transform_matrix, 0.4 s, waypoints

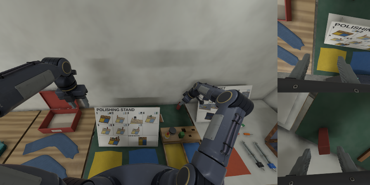R 612 -424 107, 23 19 -95, -64 77 0, 53. L 409 266 383, 0 0 -100, 0 -100 0, 55. Base. Camera 53 -6 812, 70 -5 -71, -7 -100 0
right matrix: -0.737 -0.635 0.231 0.612 -0.606 0.772 0.189 -0.424 -0.299 -0.001 -0.954 0.107; gripper: 0.053
left matrix: 1.000 0.000 0.001 0.409 0.000 -1.000 0.001 0.266 0.001 -0.001 -1.000 0.383; gripper: 0.055
base: 0.000 0.000 0.000

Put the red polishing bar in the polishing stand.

right matrix: -0.732 -0.642 0.228 0.624 -0.615 0.767 0.184 -0.413 -0.293 -0.006 -0.956 0.059
left matrix: 1.000 0.000 0.000 0.410 0.000 -1.000 0.000 0.266 0.000 0.000 -1.000 0.383
